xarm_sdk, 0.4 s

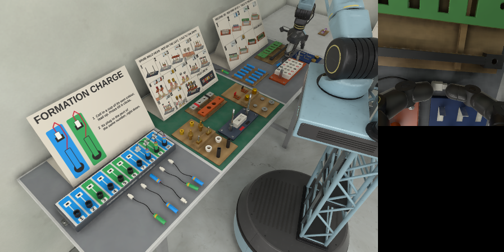R 259 -703 10, 3 -9 -100, -26 -96 8, 16, tips 0 -23 158, 30 110 168, 0 16 161, -30 110 168. Base. Camera 245 956 915, 27 -66 -70, -92 -38 1
arm.set_servo_cartesian([258.6, -703.3, 9.6, 175.2, -3.0, -14.7])
arm.set_gripper_position(90)
arm.move_thumb(0.0, -23.1, 158.1)
arm.move_index(30.3, 110.2, 168.4)
arm.move_middle(0.0, 16.4, 160.6)
arm.move_ring(-30.3, 110.2, 167.6)
base.move(0.0, 0.0, 0.0)

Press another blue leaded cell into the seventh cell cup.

arm.set_servo_cartesian([260.9, -699.9, 39.5, 169.8, -0.3, -15.5])
arm.set_gripper_position(8)
arm.move_thumb(0.0, -19.3, 156.3)
arm.move_index(30.3, 105.7, 170.8)
arm.move_middle(0.0, 9.1, 157.5)
arm.move_ring(-30.3, 99.6, 173.4)
